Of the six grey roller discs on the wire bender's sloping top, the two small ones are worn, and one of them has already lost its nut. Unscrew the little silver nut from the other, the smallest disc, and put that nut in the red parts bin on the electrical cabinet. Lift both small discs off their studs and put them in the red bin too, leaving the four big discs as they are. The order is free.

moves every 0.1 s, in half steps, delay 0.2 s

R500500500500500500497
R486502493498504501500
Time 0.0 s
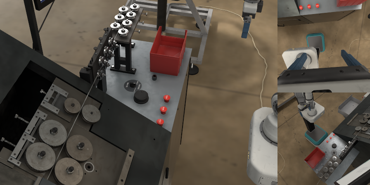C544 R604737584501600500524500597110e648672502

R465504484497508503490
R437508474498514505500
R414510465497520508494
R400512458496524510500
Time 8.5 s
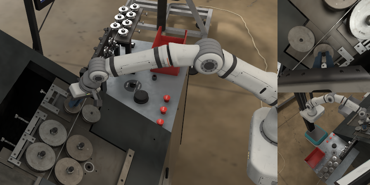C544 R437784524451586513444480419012e557716517

R500502500543426488500
R500502500527450493500
R500502500514474496500
hold
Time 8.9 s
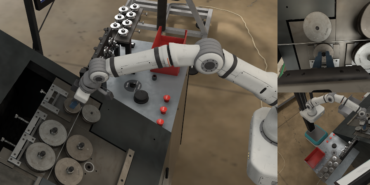C544 R437784524451586513486507401012e557716516

hold
R500502500499502498514
R500502500499502498508
hold
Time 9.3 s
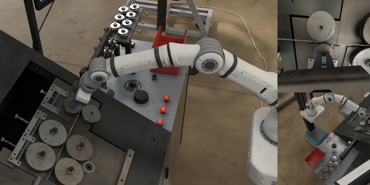C544 R437784524451586513490509401012e557716516

hold
R500498500496506502500
R501498502476540506500
R501498502457576512500
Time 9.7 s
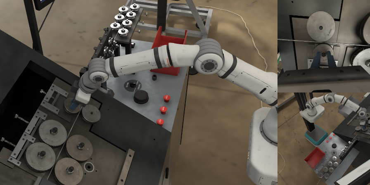C544 R437784524451586513485506401020e557716516

R500500500447596514500
R499500498443598515500
R500500500443598515500
R501498502443600515500
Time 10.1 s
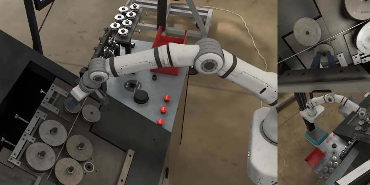C544 R437784524451586513429469437020e557716517

R500500500443600513500
R499500498445598513500
R500500500445598513500
R501500502443598515500
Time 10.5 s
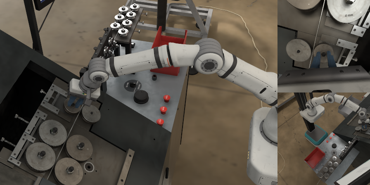C544 R437784524451586513415450515020e557717517

R501500502443600515500
R501500502445600514500
R499500498445598513500
R501500497443598515500
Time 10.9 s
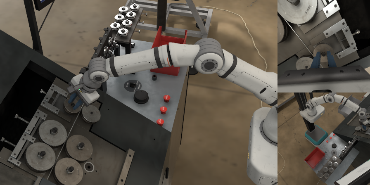C544 R437784525451586513457463583020e557716517

R500500500443598515500
R501500502443598515500
R500500500443598513500
R500500500443600513500
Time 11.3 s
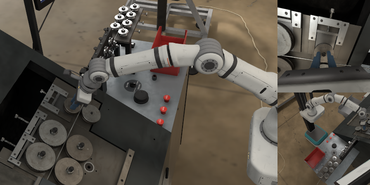C544 R437784524451586513527501596020e557716517

R500500500443600513500
R500500500445598514500
R500498500445598514500
R500500500443598515500
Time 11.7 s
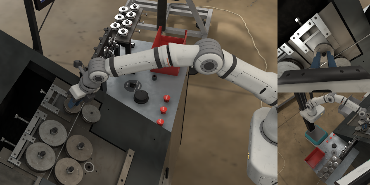C544 R437784524451586513580538547020e557717517

R500500500443598515500
R501500502445596514500
R501500502455582511500
R502500499465562508500
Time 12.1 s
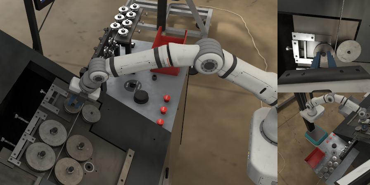C544 R437784524451586513583551477020e557716517

R500500500481534506500
R500498500
hold
R500498500500500500487
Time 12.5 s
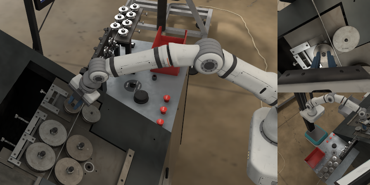C544 R437784524451586513570548446020e557716517

R500500500
hold
hold
hold
hold
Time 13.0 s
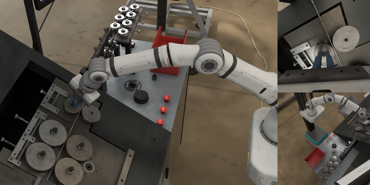C544 R437784524451586513570548446012e557716517

R500498500504492498500
R500498500524460494500
R500498500544424490504
R500498500553406486500
R500498500555402486500
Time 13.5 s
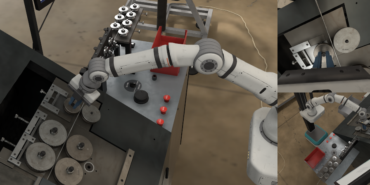C544 R437784524451586513580550466012e557716516

R500500500557402485500
R500500500557402485500
R500500500557400485500
R502500499555400486500
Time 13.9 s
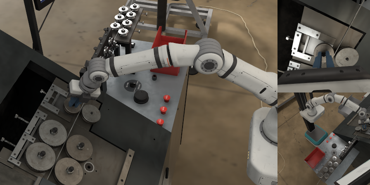C544 R437784524451586513576535554012e557717516

R502500499555402486500
R502500499557402485500
R502500499557400485500
R502500499557400485500
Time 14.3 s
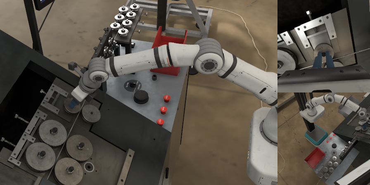C544 R437784524451586513528502596012e557716517

R502500499557402485500
R503500501557402487500
R501500502555402486500
R501500502557402485500
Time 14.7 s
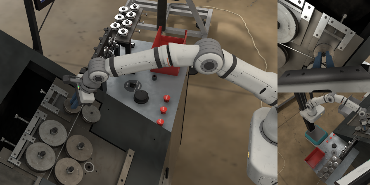C544 R437784524451586513458464583012e557716516

R501500502557402485500
R501500502557400485500
R501500502557400485500
R501498502557402487500
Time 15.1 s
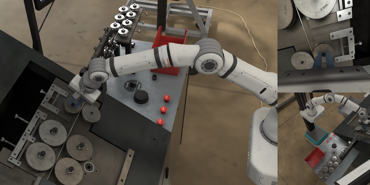C544 R437784524451586513413450505012e557716517

R501498502555402487500
R501498502555402486500
R501498502557402485500
R500498500555404486500
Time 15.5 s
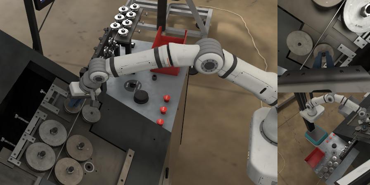C544 R437784524451586512428468438012e557716517

R500498500547418489500
R500498500535438492500
R500498500520466496500
hold
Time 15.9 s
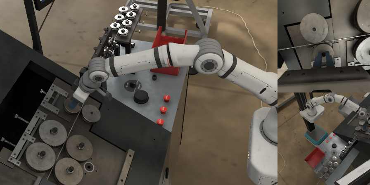C544 R437784524451586513480504402012e557716516

hold
hold
hold
R500498500500500500514
R500498500500500500508
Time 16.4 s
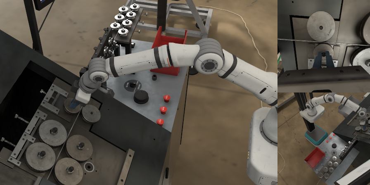C544 R437784524451586513489509401012e557716516

hold
hold
R500502500486522504500
R500500500465560510500
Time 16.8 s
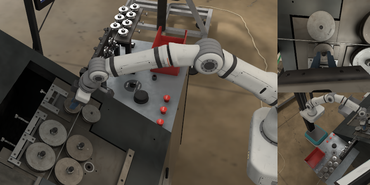C544 R437784524451586513489509401020e557716516

R503500501451588512500
R502498499445596514500
R500500500443598515500
R500500500443598515500
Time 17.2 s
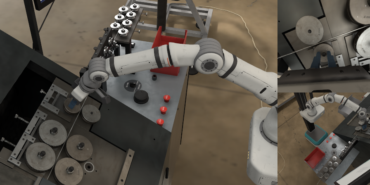C544 R437784524451586513434473430020e557716516

R500500500445598513500
R500498500445598513500
R500500500443600513500
R503500501443600515500
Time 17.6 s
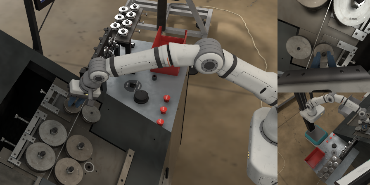C544 R437784524451586513413451504020e557716516

R502500499443598515500
R502498499445598514500
R500498500445598513500
R500500500443598513500
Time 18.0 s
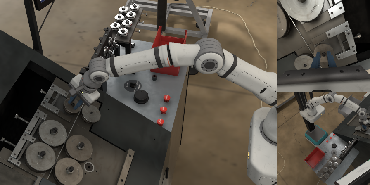C544 R437784524451586513450460576020e557716516

R500500500443600515500
R500498500443600515500
R500498500443598515500
R500500500443598515500
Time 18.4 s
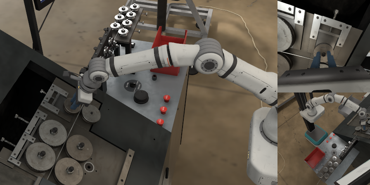C544 R437784524451586513519496598020e557716516

R503500501445598513500
R502500499445598513500
R500500500443598515500
R500500500443600515500
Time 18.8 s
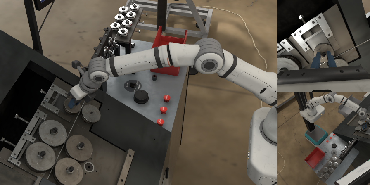C544 R437784524452587513571530564020e557716516

R500498500443600515500
R500498500443598515500
R500500500449588513500
R502500499459572511500
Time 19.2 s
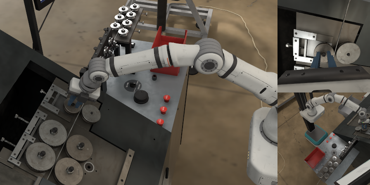C544 R437784524451586513585550486020e557716516

R502500499473548507500
R500498500488522503500
hold
R500500500
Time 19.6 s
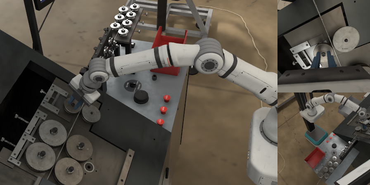C544 R437784524451586513570547446020e557716517

R502500499500498500487
hold
R500498500500500500500
R500500500
